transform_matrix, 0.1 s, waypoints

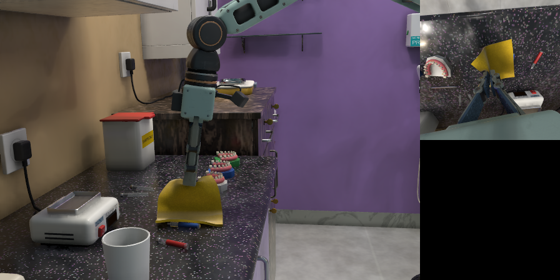R 664 310 79, 15 3 -99, -19 98 1, 4. Camera 440 1186 334, 20 -96 -20, -98 -19 -4
matrix: -0.971 -0.188 0.151 0.664 -0.185 0.982 0.034 0.310 -0.155 0.005 -0.988 0.079; gripper: 0.004

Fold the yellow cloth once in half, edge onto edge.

matrix: -0.977 -0.152 0.149 0.658 -0.149 0.988 0.027 0.339 -0.152 0.004 -0.988 0.069; gripper: 0.006
